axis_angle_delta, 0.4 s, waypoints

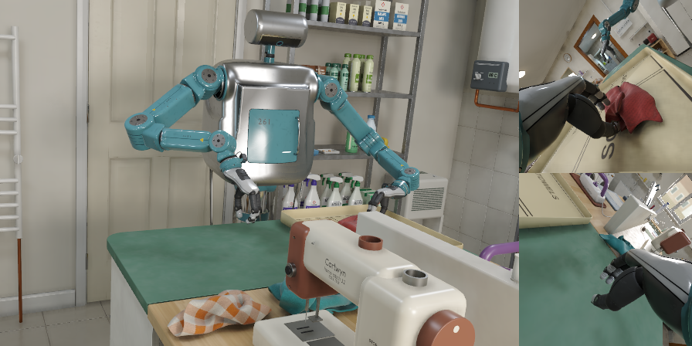R 463 -249 958, 0 0 -100, 96 29 0, 36, tips 15 22 124, 21 72 126, 4 72 126. L 379 283 894, 18 -46 -87, -31 81 -50, 40, tips 15 -20 124, 21 -74 125, 4 -75 125. Base. Camera 1827 -894 1417, -87 44 -21, 43 90 7

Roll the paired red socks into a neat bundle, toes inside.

right gripper: 3.5; thumb: 0.0 0.0 0.0; index: 0.0 0.1 0.0; middle: 0.0 0.0 0.0
left position: 0.4 -1.1 -0.1; gripper: 4.0; thumb: 0.0 0.0 0.0; index: 0.0 0.0 0.0; middle: 0.0 0.0 0.0
base: 0.0 0.0 0.0
